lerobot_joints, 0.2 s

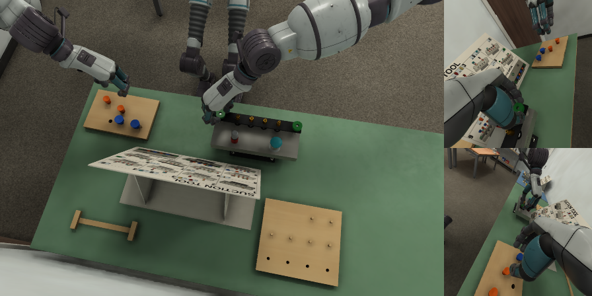R joints 140 66 -94 119 117 -62 -31, 610 -184 956, 0 0 -100, 17 99 0, 40, tips 22 28 153, 34 89 154, 9 88 155. L joints -18 119 57 129 88 -45 23, 625 156 922, 0 1 -100, -71 71 1, 19, tips 21 -37 153, 34 -76 155, 9 -78 154. Torso joints 277. Base. Camera 1054 271 1772, -35 -10 -93, -19 98 -3
{"right_j1.pos": 140.3, "right_j2.pos": 65.8, "right_j3.pos": -94.3, "right_j4.pos": 119.1, "right_j5.pos": 117.3, "right_j6.pos": -61.9, "right_j7.pos": -30.8, "right_grip.pos": 34, "right_thumb_x.pos": 21.5, "right_thumb_y.pos": 27.9, "right_thumb_z.pos": 152.9, "right_index_x.pos": 33.9, "right_index_y.pos": 88.6, "right_index_z.pos": 154.3, "right_middle_x.pos": 9.2, "right_middle_y.pos": 88.2, "right_middle_z.pos": 154.5, "left_j1.pos": -18.0, "left_j2.pos": 118.7, "left_j3.pos": 57.2, "left_j4.pos": 128.7, "left_j5.pos": 88.2, "left_j6.pos": -44.9, "left_j7.pos": 23.3, "left_grip.pos": 16, "left_thumb_x.pos": 20.7, "left_thumb_y.pos": -37.4, "left_thumb_z.pos": 153.2, "left_index_x.pos": 33.7, "left_index_y.pos": -76.1, "left_index_z.pos": 154.6, "left_middle_x.pos": 8.7, "left_middle_y.pos": -78.3, "left_middle_z.pos": 154.3, "t1.pos": 277.0, "forward.pos": 0.0, "left.pos": 0.0, "turn_left.pos": 0.0}

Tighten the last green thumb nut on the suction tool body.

{"right_j1.pos": 140.3, "right_j2.pos": 65.8, "right_j3.pos": -94.3, "right_j4.pos": 119.1, "right_j5.pos": 117.3, "right_j6.pos": -61.9, "right_j7.pos": -30.8, "right_grip.pos": 34, "right_thumb_x.pos": 21.6, "right_thumb_y.pos": 27.9, "right_thumb_z.pos": 152.8, "right_index_x.pos": 33.1, "right_index_y.pos": 88.9, "right_index_z.pos": 154.4, "right_middle_x.pos": 9.2, "right_middle_y.pos": 88.1, "right_middle_z.pos": 154.5, "left_j1.pos": -20.4, "left_j2.pos": 118.4, "left_j3.pos": 59.0, "left_j4.pos": 125.0, "left_j5.pos": 101.7, "left_j6.pos": -43.6, "left_j7.pos": 0.2, "left_grip.pos": 4, "left_thumb_x.pos": 20.9, "left_thumb_y.pos": -50.5, "left_thumb_z.pos": 149.9, "left_index_x.pos": 32.5, "left_index_y.pos": -69.6, "left_index_z.pos": 152.6, "left_middle_x.pos": 8.5, "left_middle_y.pos": -72.8, "left_middle_z.pos": 152.2, "t1.pos": 277.0, "forward.pos": 0.0, "left.pos": 0.1, "turn_left.pos": 0.0}
